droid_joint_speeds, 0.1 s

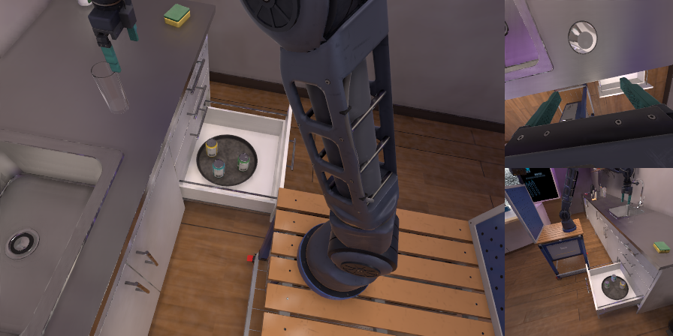R joints 8 23 -27 94 11 66 -38, 764 -418 957, 0 0 -100, 0 -100 0, 110. Camera 402 158 1469, 0 -51 -86, -98 -15 9

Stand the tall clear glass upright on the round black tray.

[0.01, 0.31, -0.06, -0.41, 0.16, 0.13, -0.04, 0.00]
